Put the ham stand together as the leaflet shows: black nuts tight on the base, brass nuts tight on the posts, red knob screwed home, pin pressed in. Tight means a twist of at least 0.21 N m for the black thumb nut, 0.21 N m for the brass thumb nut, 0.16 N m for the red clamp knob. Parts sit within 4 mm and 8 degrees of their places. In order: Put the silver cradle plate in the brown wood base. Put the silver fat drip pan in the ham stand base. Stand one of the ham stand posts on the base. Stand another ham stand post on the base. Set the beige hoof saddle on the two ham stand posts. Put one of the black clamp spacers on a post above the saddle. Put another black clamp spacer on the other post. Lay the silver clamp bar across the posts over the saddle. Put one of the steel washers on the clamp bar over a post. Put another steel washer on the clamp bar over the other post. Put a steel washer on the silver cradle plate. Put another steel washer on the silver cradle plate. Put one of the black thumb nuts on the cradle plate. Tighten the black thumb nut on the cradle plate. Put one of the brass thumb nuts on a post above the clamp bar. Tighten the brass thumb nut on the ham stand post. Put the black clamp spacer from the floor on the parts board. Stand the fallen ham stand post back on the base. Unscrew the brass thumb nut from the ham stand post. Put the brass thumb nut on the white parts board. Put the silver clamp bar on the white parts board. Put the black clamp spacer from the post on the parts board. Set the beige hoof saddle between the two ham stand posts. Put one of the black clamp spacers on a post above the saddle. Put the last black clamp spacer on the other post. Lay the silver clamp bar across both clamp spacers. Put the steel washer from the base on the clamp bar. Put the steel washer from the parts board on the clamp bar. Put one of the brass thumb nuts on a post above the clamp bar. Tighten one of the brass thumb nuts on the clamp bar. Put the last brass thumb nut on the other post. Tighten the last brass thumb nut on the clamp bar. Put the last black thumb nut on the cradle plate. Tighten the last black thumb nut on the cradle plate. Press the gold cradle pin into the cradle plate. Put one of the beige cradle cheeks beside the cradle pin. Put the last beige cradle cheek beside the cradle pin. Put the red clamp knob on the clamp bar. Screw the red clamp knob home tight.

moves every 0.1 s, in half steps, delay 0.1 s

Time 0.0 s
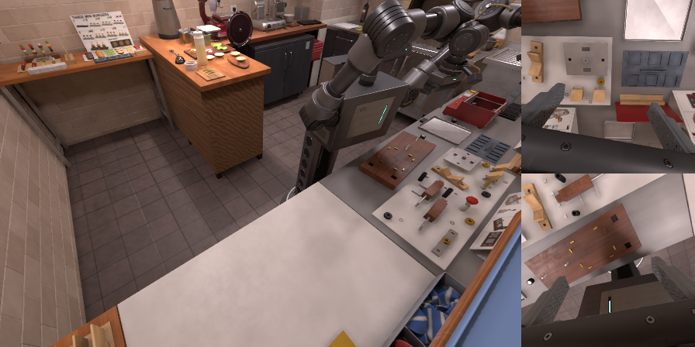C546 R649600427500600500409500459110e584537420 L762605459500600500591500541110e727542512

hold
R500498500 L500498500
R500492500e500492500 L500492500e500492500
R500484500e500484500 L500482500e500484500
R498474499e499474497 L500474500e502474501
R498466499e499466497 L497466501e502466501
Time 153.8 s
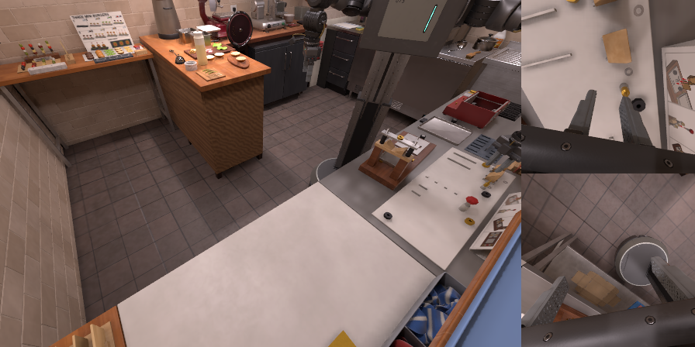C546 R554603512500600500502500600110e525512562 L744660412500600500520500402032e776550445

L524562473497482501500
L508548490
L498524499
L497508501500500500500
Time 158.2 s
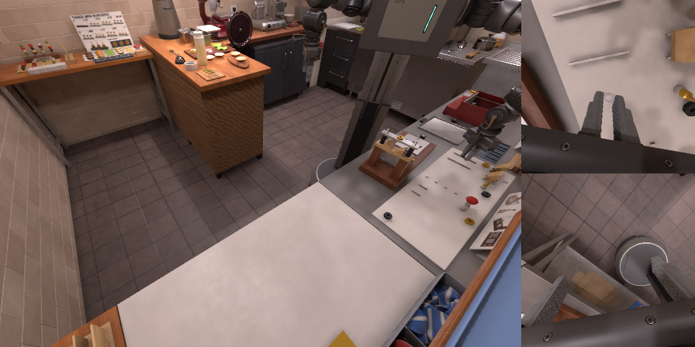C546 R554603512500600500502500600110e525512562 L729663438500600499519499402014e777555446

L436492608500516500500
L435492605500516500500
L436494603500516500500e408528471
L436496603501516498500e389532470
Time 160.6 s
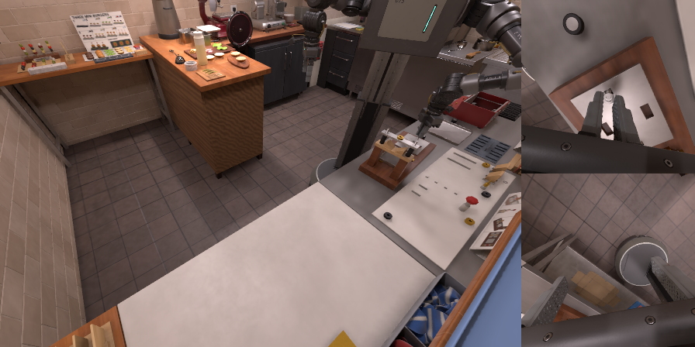C546 R553603512500600500502500600110e525512561 L705667482500600499497499400014e742572439

L498506499
L498508499
L500508500
L500508500
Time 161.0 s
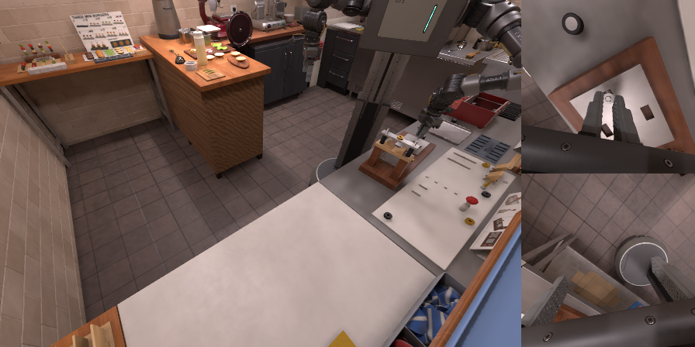C546 R554603512500600500502500600110e525512561 L705668482500600500497500400013e743573439

L500510500
L500512500
L500512500
L500510500
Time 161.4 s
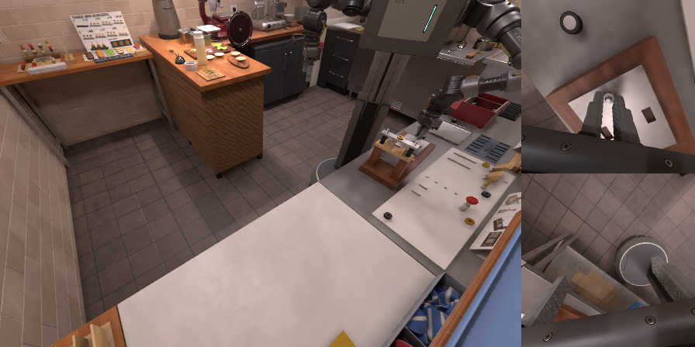C546 R554603512500600500502500600110e525512561 L705669482500600500497500400013e743574440

L500508500
L500506500
L500504500
hold
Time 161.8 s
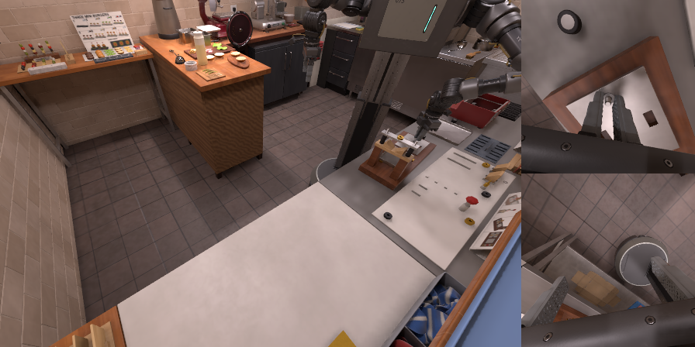C546 R553603512500600500502500600110e525512561 L705671482500600500497500400014e744575440

hold
L500502500500500500514
hold
hold
hold
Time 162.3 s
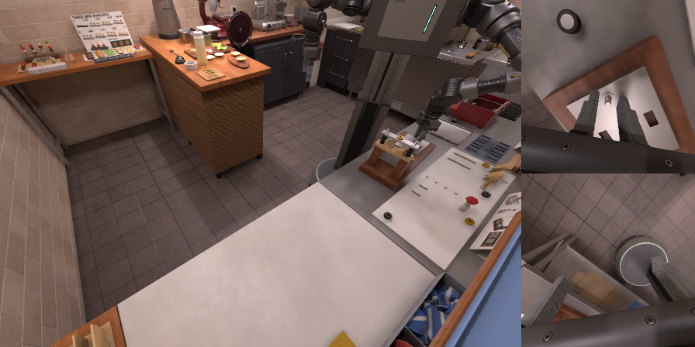C546 R553603513500600500502500600110e525512561 L705671482500600500497500400028e744575440

L502494501
L502478501
L504456491500502500504
L510436476500506500500
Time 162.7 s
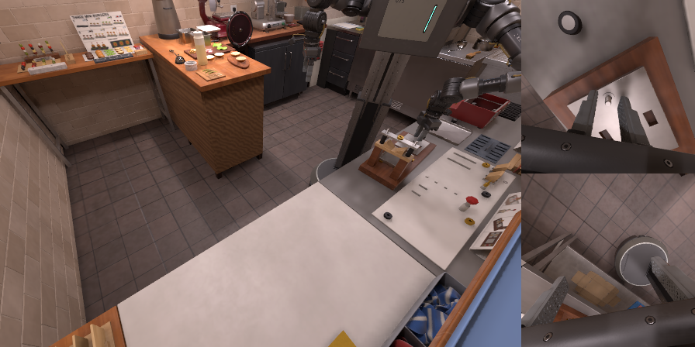C546 R554603512500600500502500600110e525512561 L705670482500600500497500400027e744574440

L526436448500512500500
L544454414500518500500e597424501
L560474391500524500500
L571486384500526500500
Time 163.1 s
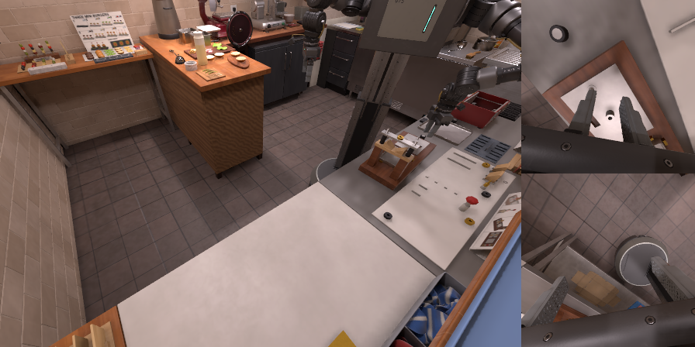C546 R553603513500600500502500600110e525512561 L709659473500600500489500401031e753562438

L577490387500528500500
L581494388500528500500
L585494392500530500500e577468538
L589496398500528500500e565472536
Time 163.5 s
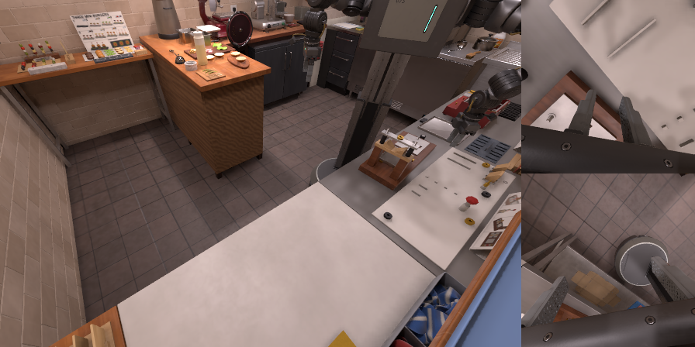C546 R554603512500600500501500600110e525512562 L724656450500600500472500404031e775553445

L598498404498530499500e559476535
L602500410498528499500e548482531
L608500417498528499500e539486527
L613504421500528500500
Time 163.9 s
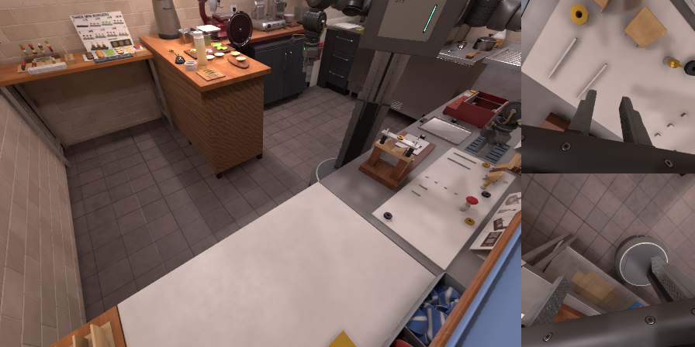C546 R553603512500600500502500600110e525512562 L743656432500600500454500411031e786549452

L612516427500528500500
L614536434498526499500
L593554447498522499500
L566574467498516499500
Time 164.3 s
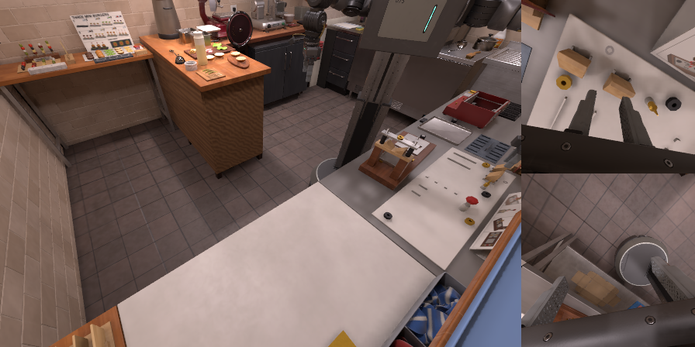C546 R554603513500600500502500600110e525512562 L764659417500600501439500421031e791549455

L531574482
L510560496
L500536500
hold
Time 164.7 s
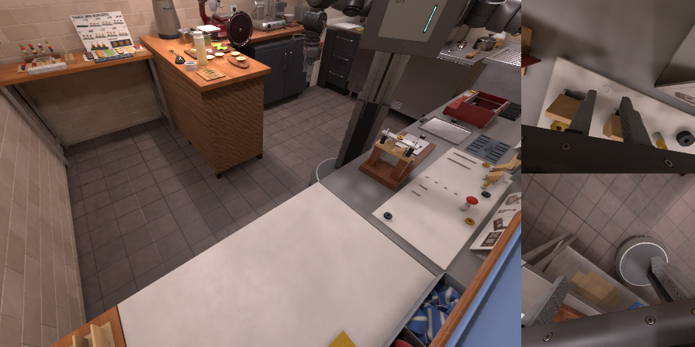C546 R554603512500600500502500600110e525512562 L774672412500600500433500426031e786556453

L499504502
hold
hold
hold
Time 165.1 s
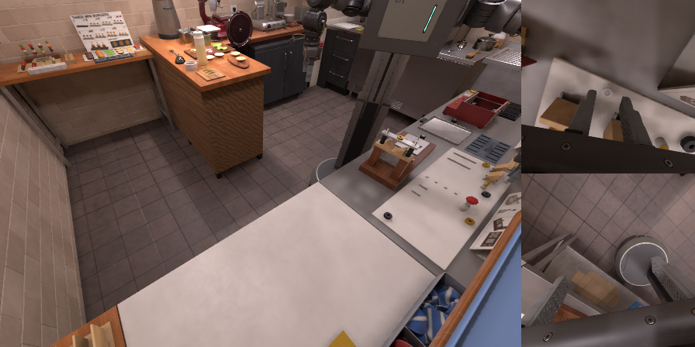C546 R554603513500600500502500600110e525512562 L773674413500600500433500426031e786558453

L500504500
L500508500
L499512502
L500512500
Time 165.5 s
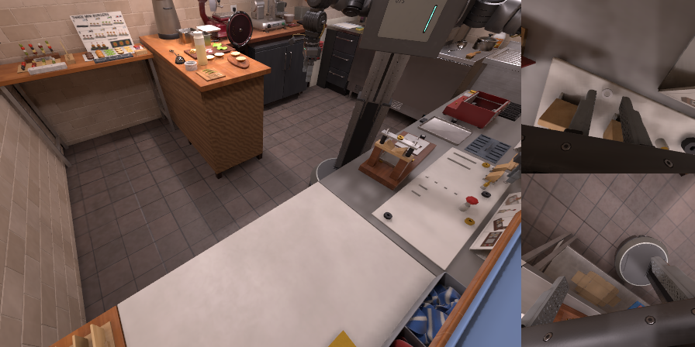C546 R554603512500600500502500600110e525512562 L774675413500600500433500426031e785558453

L502512501
L502512501
L501514503
L499512502
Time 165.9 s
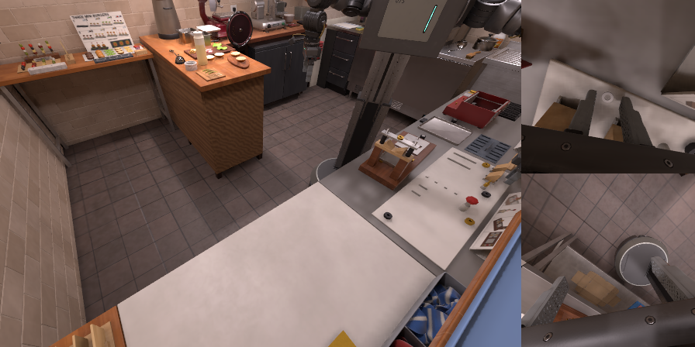C546 R554603512500600500502500600110e525512562 L774678413500600500433500426031e784560452

L500510500
L500508500
L500508500
L500506500
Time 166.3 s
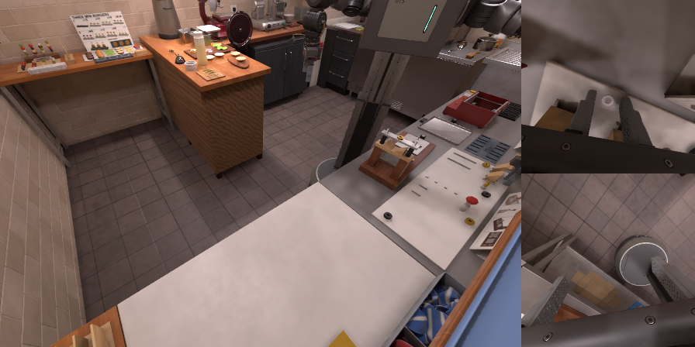C546 R554603512500600500502500600110e525512562 L774679413500600500433500426031e783562452

L500500500
hold
hold
hold
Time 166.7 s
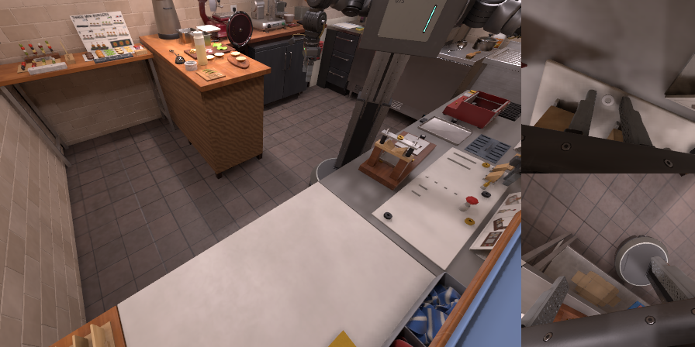C546 R554603512500600500502500600110e525512562 L774680413500600500433500426031e783562452

hold
hold
L500500500500502500468
hold
L500500500500500500500
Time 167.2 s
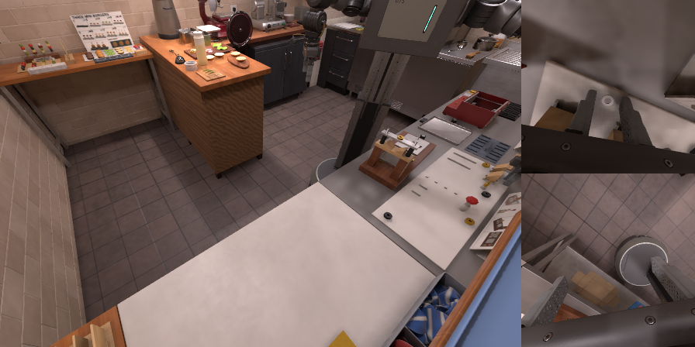C546 R554603512500600500502500600110e525512562 L774680413500600500433500426025e783562452

hold
hold
hold
hold
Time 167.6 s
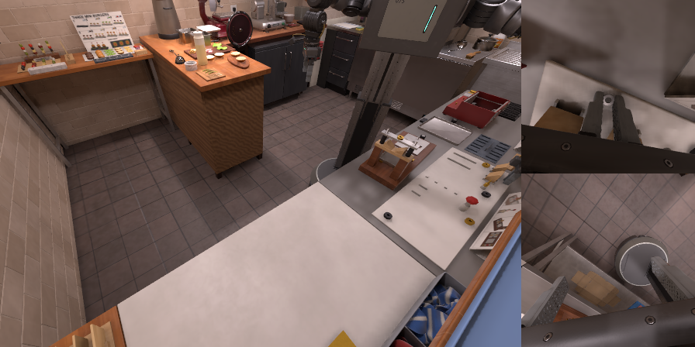C546 R554603512500600500502500600110e525512562 L774680413500600500433500426014e783562452

hold
L500482500
L499460502
L494428504
L483408510
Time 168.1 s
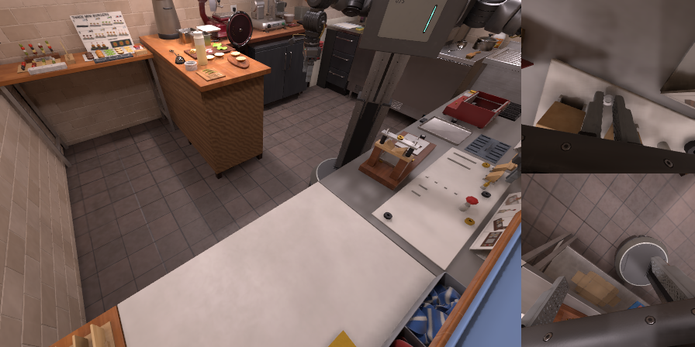C546 R554603512500600500502500600110e525512562 L774675413500600500433500426014e785559453

L452406528
L417422548
L392448564e503474499
L381470568e483488484
